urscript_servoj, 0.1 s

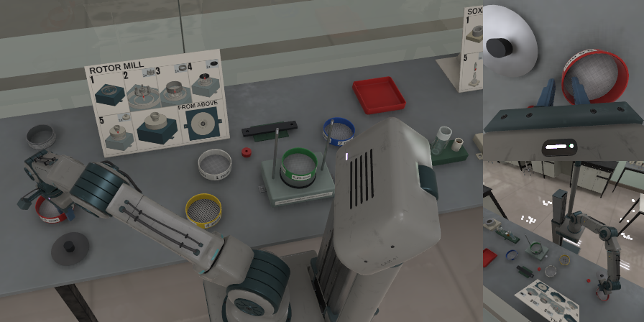R joints 33 62 -21 68 23 54 82, 528 -447 26, 0 1 -100, 66 -75 0, 30. Torso joints 530. Base. Camera 191 419 1238, -14 -61 -78, -98 22 0
servoj([0.5743, 1.0831, -0.3611, 1.1820, 0.4028, 0.9462, 1.4257])
rq_move(185)
set_torso([0.530])
set_base([0.000, 0.000, 0.0000])

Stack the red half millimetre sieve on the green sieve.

servoj([0.5746, 1.0807, -0.3598, 1.1877, 0.4045, 0.9385, 1.4232])
set_base([0.000, 0.000, 0.0001])
